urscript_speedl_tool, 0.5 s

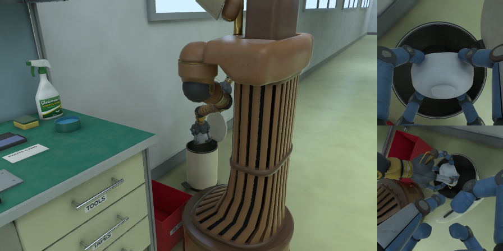R 183 646 2069, -53 79 -31, 68 62 40, 15, tips 0 0 178, 34 0 132, 0 35 132, -34 0 132. L 71 897 1999, 2 90 44, 58 -37 73, 81, tips 0 55 177, 50 0 177, 0 -46 177, -49 0 177. Camera 1307, -1 37 93, 100 2 0

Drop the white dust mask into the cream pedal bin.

speedl(in_tool([0.000, 0.000, 0.000, 0.00, 0.00, 0.00]), a=5) # right
rq_move(235) # right
set_thumb([0.000, 0.000, 0.000]) # right
set_index([0.000, 0.000, 0.000]) # right
set_middle([0.000, 0.000, 0.000]) # right
set_ring([0.000, 0.000, 0.000]) # right
speedl(in_tool([0.003, 0.001, -0.002, 0.00, 0.00, 0.00]), a=5) # left
rq_move(168) # left
set_thumb([0.000, 0.000, 0.000]) # left
set_index([0.004, 0.001, 0.002]) # left
set_middle([-0.001, -0.003, 0.001]) # left
set_ring([-0.003, -0.002, 0.001]) # left
